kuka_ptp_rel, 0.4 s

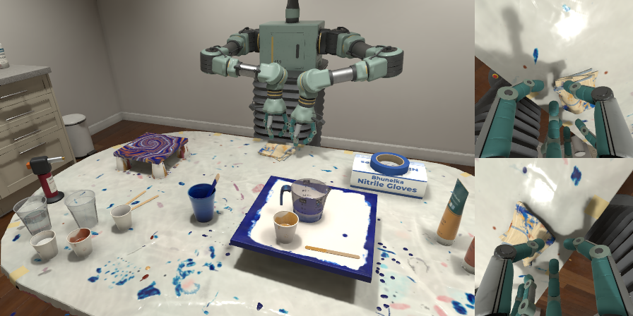R joints 86 8 -98 101 -131 98 70, 440 46 809, 9 2 -100, -99 8 -9, 36, tips 0 -26 147, 23 13 147, -22 13 147. L joints 86 40 -99 107 -118 87 37, 473 155 808, -1 -15 -99, 100 -7 0, 37, tips 0 26 147, 23 -13 147, -23 -13 147. Torso joints 292. Camera 1600 403 1336, -80 -37 -47, -39 92 -4

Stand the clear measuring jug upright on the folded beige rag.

R: PTP_REL {A1 0.05, A2 0.01, A3 0.01, A4 -0.27, A5 0.34, A6 -0.09, A7 -0.23}
R: GRIP(36.3)
L: PTP_REL {A1 0.04, A2 -0.13, A3 -0.08, A4 -0.06, A5 -0.05, A6 0.26, A7 -0.10}
L: GRIP(36.5)
